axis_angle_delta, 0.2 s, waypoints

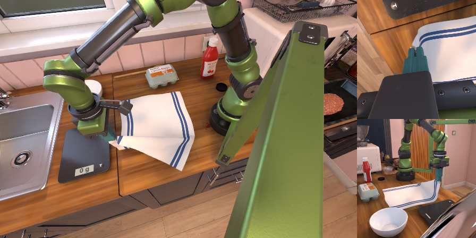R 305 340 138, 0 0 -100, 65 -76 0, 2. Camera 15 436 537, 28 -51 -81, -88 -47 0

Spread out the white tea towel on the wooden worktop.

position: 3.2 -3.7 1.1; rotation: -0.98 -0.08 0.19 0.4; gripper: 0.1
